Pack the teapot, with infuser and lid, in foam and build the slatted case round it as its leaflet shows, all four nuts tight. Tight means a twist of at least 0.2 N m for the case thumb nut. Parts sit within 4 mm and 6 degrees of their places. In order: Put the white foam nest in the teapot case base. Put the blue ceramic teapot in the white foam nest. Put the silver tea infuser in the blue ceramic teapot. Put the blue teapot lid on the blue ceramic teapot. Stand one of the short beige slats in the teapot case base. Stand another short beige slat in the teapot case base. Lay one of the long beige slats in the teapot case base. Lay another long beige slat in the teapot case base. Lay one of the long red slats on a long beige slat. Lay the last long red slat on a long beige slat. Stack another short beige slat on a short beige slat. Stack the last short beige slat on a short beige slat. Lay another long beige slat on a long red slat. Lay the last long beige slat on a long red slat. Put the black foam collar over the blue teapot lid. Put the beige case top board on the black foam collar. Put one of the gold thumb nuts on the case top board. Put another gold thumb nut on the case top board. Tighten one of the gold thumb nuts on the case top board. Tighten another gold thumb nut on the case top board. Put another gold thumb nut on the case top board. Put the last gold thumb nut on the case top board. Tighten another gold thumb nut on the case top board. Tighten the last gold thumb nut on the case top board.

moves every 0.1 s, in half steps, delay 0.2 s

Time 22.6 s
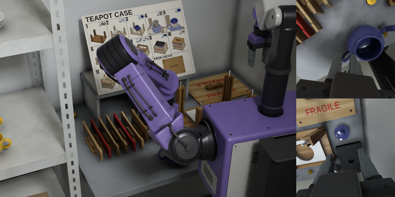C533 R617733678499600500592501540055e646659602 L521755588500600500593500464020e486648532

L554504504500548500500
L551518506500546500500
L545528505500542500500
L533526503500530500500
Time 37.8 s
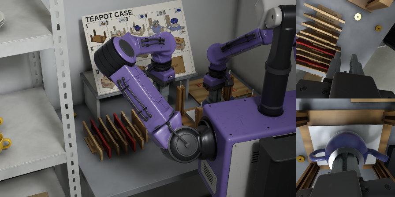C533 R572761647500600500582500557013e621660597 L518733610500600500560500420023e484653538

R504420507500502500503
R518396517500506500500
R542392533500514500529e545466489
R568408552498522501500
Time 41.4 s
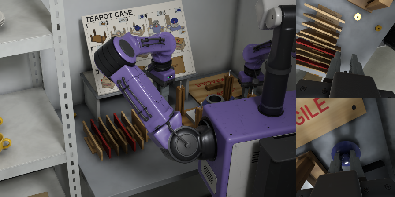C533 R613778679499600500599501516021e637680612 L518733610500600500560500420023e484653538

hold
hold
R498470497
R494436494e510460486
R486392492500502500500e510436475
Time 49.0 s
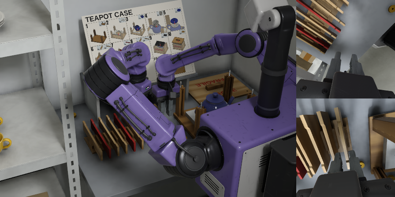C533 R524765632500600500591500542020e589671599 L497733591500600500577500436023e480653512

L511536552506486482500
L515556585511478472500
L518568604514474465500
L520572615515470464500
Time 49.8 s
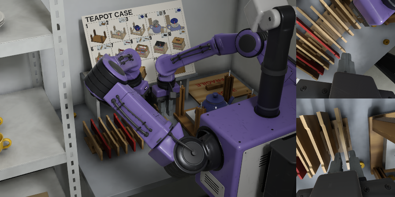C533 R524765632500600500591500542020e589671599 L501748614525596512587484453000e478666529

L508580566514482482500
L506556539510488489500e492550521
hold
hold
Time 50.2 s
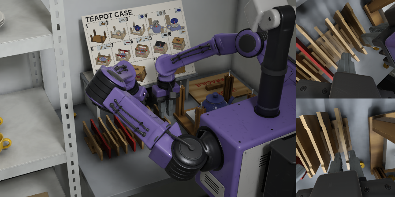C533 R524765633500600500591500542020e589671599 L502761626534591522589476461000e477678537

hold
hold
R502516496 L500508500
R504530495500502500500 L500516500502500499500
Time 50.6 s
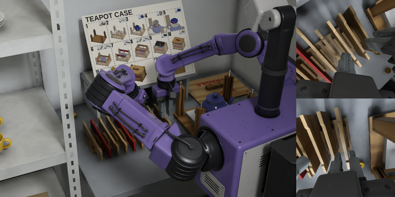C533 R524765632500600500591500542020e589671599 L503762627535591524589476462000e476679537

R503540493 L500522500
R501538497 L500522500
R500528500 L500518500
R500520500500500500480 L501516502
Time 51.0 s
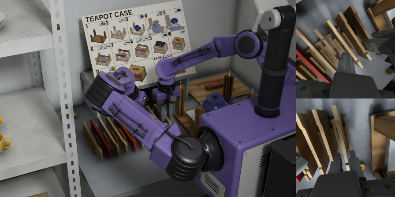C533 R524770632500600500591500541020e588673600 L502765627535590524589476461000e476681537

L501514502
L501520502
L501522502
R500504500 L500526500
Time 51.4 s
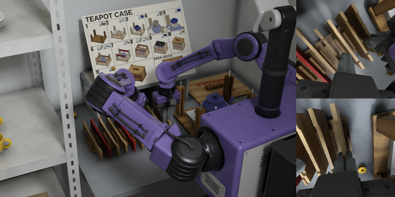C533 R524772632500600500591500541006e588674600 L503766627535590525589476461000e476681538

R500500500497500499500
R500496500 L500526500
R500492500496500498500
R500490500493500497500
R499488498492500495500
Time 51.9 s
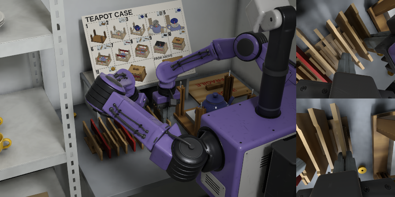C533 R524772632499600500591501541006e588674600 L503766627535590525589476461000e476681538

hold
R499488498
R499488498496500498500
hold
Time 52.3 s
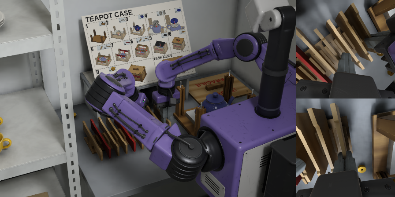C533 R524772632501600498591500541006e588675601 L503766627535590525589476461000e476681538

hold
R500490500
hold
hold
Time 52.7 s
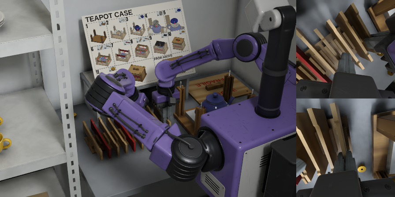C533 R524772632501600497591500541006e588675601 L503766627535590525589476461000e476681538

hold
hold
hold
hold
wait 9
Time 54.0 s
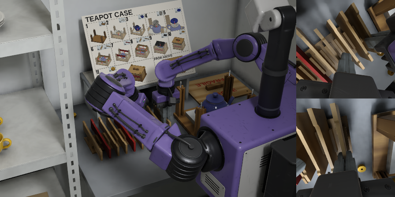C533 R524771632501600497591500541006e588676601 L503766627535590525589476462000e476681538

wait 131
R498490501
R497488499
hold
R497486499
R498484501
hold
R498482501
hold
hold
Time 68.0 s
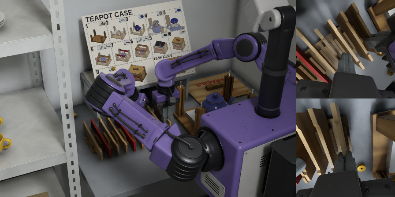C533 R524771631502600496591500541006e588675601 L503766627535590524589476462000e476681538

hold
hold
hold
hold
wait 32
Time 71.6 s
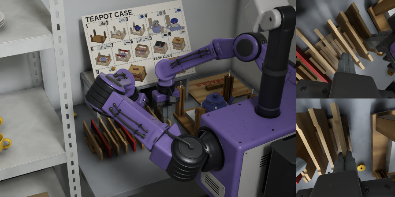C533 R524771631502600496591500541006e588675601 L503766627535590524589476462000e476681538

hold
hold
hold
hold
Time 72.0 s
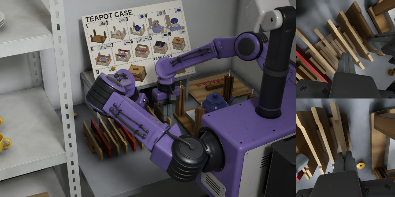C533 R524768631502600496591500541006e588674601 L503766627535590525589476461000e476681538

R502470503 L504498502
R507434503 L509470506
R519396504 L526438515
R537372498 L546408521
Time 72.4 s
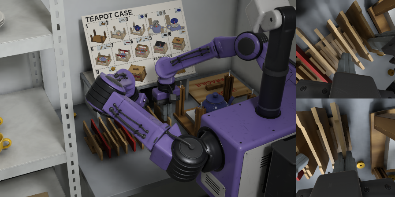C533 R525766632501600496591500541006e589672600 L503765627535591524589476462000e476681538

R555362494 L569400523
R568358493500500500500e577406480 L585408527
R573362497e586412479 L593418536
R575366500500500500500e589420477 L598424543
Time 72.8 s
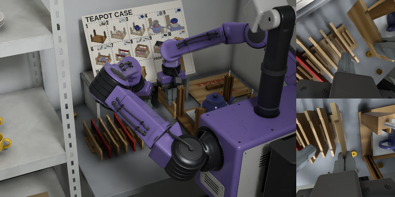C533 R531745631501600497591500541006e598658597 L511751630535590524589476461000e481673539

R586378498 L599424545
R603394495 L598424543
R622424492 L584432537
R637454497502500499500 L566446527
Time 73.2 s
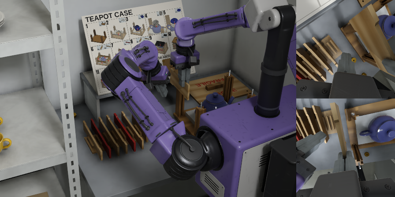C533 R542728631500600497591501541006e609649595 L524741636535591524589476462000e487669543

R646480508 L542468518e526496515
R646494522 L522484510e511500507
R642500539500500500500 Le501504502
R637502556
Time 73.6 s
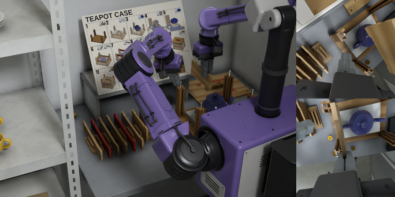C533 R565720632500600498591501541006e631639589 L535733641535591524589476461000e496667547

R635504569502500499500e596512511
R634508574502500499500
R628526573
R615548567502500499500
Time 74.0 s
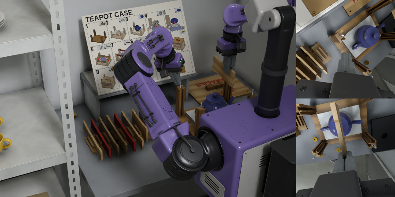C533 R586720641499600499591501541006e646640590 L535732641535590524589476461000e496667547

R585568549
R551574532502500499500
R524558516e511518521
hold
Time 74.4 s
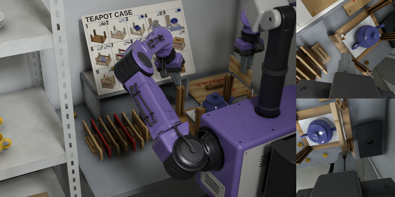C533 R601729650499600499591501541006e654643594 L535733641535590524589476461000e495667547

R503514501
hold
hold
R500500500
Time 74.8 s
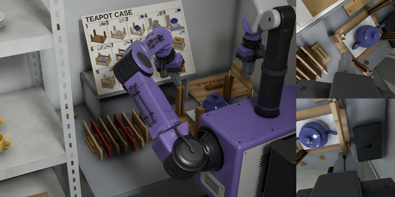C533 R602733651500600500591501541006e655645595 L535733641535590524589476461000e496667547

hold
R499502503503500501500
R498506504505500504500
R498510504507500503500
R498514501505500504500
R500514500504500502500
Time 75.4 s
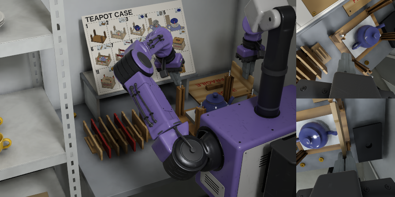C533 R602733651499600501591501541006e655645595 L535733641535590524589476461000e496667547

R501514497504500502500
R502512496
R504508495
R502508496499500498500
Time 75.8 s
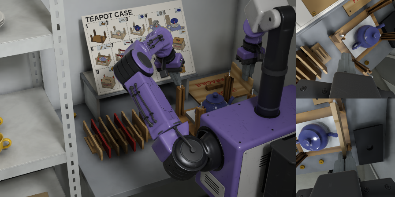C533 R602735651498600503591501541006e655645595 L535733641535590524589476461000e496667547

R502508499493500497500
R498512501491500496500
R498512504490500495500
R498510504
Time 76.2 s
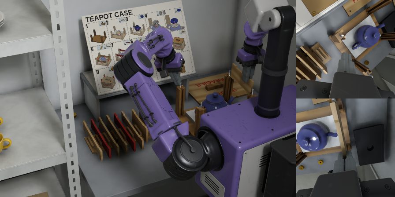C533 R602737650498600502591501541006e655646596 L535733641535590524589476461000e496667547

hold
hold
hold
R500530500
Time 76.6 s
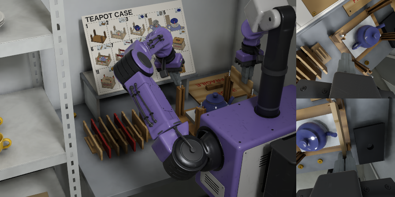C533 R601738651500600498591501541006e653646598 L535733641535590524589476461000e496667547

R501562502
R501594502e483530541
R500610504500500500500
R499616503
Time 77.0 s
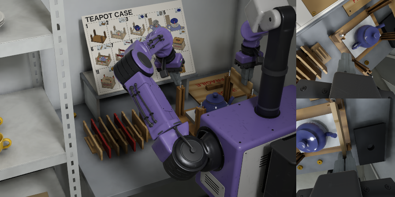C533 R601743651500600498591501541006e652648601 L535733641535590524589476461000e496667547

R499612503500500500500 L500500500
R501594502
R500568500
R500540500
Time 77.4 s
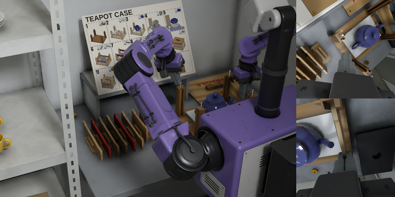C533 R601761651500600498591501541006e647654608 L535732641535590524589476461000e496667547

hold
hold
hold
hold
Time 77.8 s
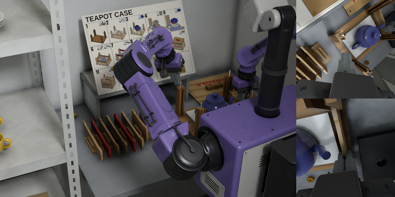C533 R601767651500600498591501541006e646656610 L535732641535590524589476461000e495667547

R500506500498500501514
R500506500498500501512
hold
hold
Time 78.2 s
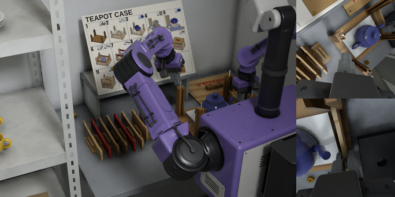C533 R601768651500600497591501541020e646656610 L535733641535590524589476461000e495667547

R500492500 L495502496501500502500
R499464498e513486487 L475514487502500503500
R494430499e521474473 L451530479503500505500
R477398493e516460462 L423548468506498506500
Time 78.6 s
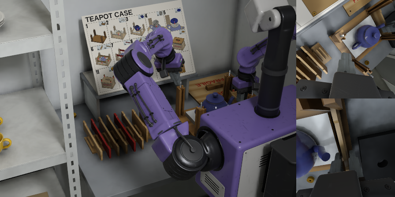C533 R601767651500600497591501541018e646656610 L534733640535591524589476461000e495667547

R451382486e500456458 L404562459506498506500
R421390476502500499500e472460463 L390570453509498506500
R395408471502500499505 L386574449507498507500
R377436466 L387576451508498509500
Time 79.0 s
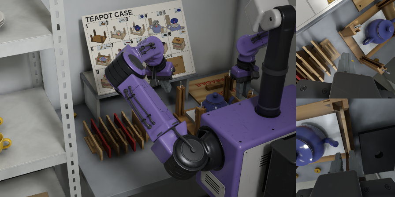C533 R596751650500600498591501541018e647650604 L521741635531591528590481461000e487668541

R363456463500500500497 L389578454508496509500
R359480459 L398586458507498507500
R356498458e397510501 L409592460506498506500
R356518458e393522506 L433592469503498505500
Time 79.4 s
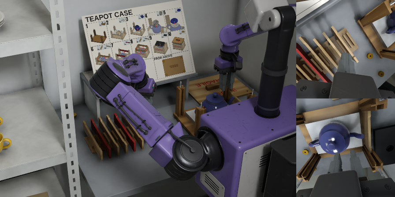C533 R576742645500600498591500541020e634647601 L504753628527591532591486462000e478671534

R356532458501500502500e390532505 L457580480
R357542460e386542503 L481556488
R358548461e387552500 L492530495501500502500
R359550463e386560496
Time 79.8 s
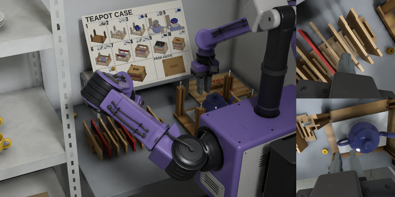C533 R557744639501600498591500541020e621649602 L496765624525591534592488462000e474675532

R359552463e387570493 L499502498
R362558464502500503500e391578488
R370564466e397588486
R394570470e416584486
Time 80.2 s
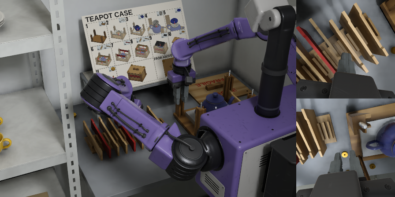C533 R532753633501600498591500541020e599661601 L495768624525591534592489462000e474677532

R422570478e434576489
R455552488e461552494
Re480528498
R493512500
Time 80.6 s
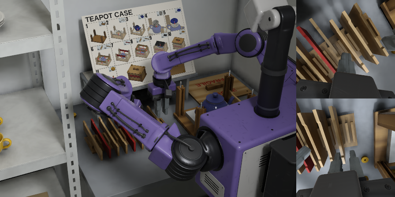C533 R518763628500600499591501541020e587673599 L495768624525591534592489462000e474677532

R498504501
hold
hold
R498518501502502499500 L503508498
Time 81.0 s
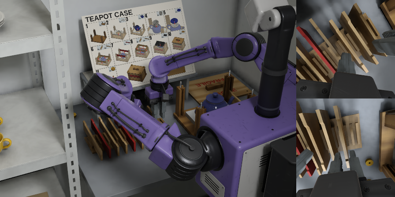C533 R517765628499600499591501541020e587675599 L495768624525591534592489462000e474677532

R498534501e493524507 L505516497
R498544501e495530510 L507522496
R499540503e498530515 L503522498
R499530503e500522512 L502520499
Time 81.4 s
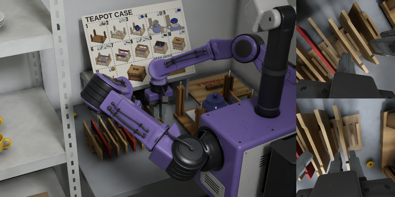C533 R517769628500600500591500541020e586677600 L496769623525591534592489462000e474677533

R501520502502500499480e500516507 L502518499501500502500
Re499508503 L500518500
L502522499
L502526499
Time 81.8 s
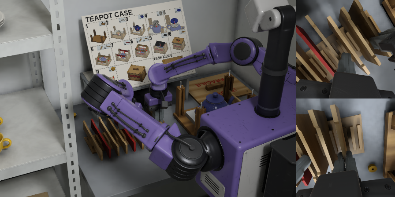C533 R517772629500600500591500540006e586680601 L496771623524590535592490462000e474678533

L502528499497500499500
R500500500
R500496500497500499500
R500490500496500498500
R500486500493500497500
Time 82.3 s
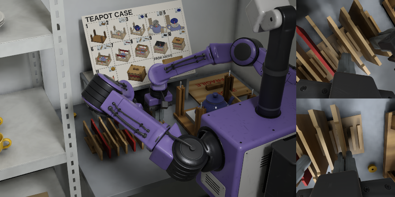C533 R517772629500600500591500541006e586680602 L496771623524590536592491462000e474678533

R500484500
R500484500493502497500 L502528499
R500484500
R500484500496502498500
